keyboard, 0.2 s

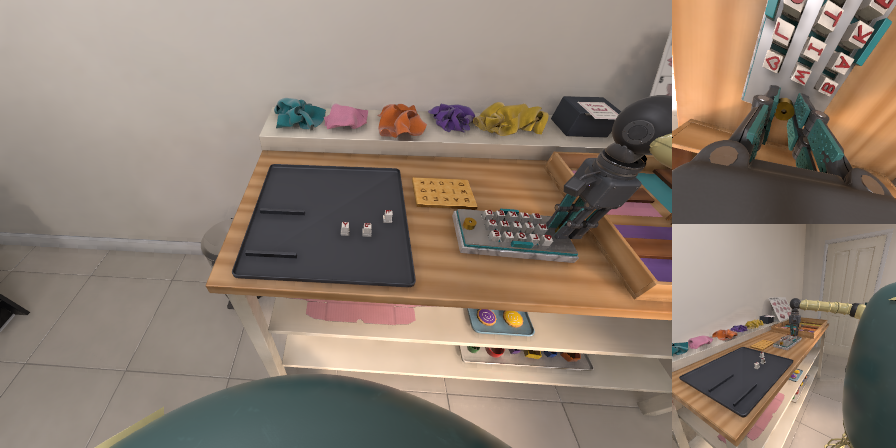R 491 462 428, 0 100 0, 0 0 100, 22. Camera 1356, 0 73 68, 100 0 0

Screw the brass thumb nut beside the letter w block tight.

> s1 e22 x6
